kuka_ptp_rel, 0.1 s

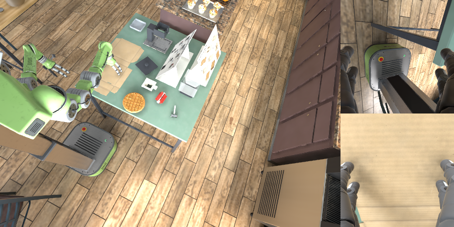R joints -19 45 13 30 147 106 74, 633 -10 782, 0 0 -100, -2 100 0, 126, tips 18 -74 147, 18 74 147, -18 74 147, -18 -74 147. L joints 39 -19 63 48 155 138 -172, 399 316 764, 6 -53 -85, 8 -84 53, 126, tips 18 74 147, 18 -74 147, -18 -74 147, -18 74 147. Torso joints 678. Base. Camera -22 -723 2064, 38 7 -92, 43 -89 11

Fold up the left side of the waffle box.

R: PTP_REL {A1 0.06, A2 0.29, A3 -0.44, A4 -0.19, A5 0.22, A6 -0.47, A7 0.16}
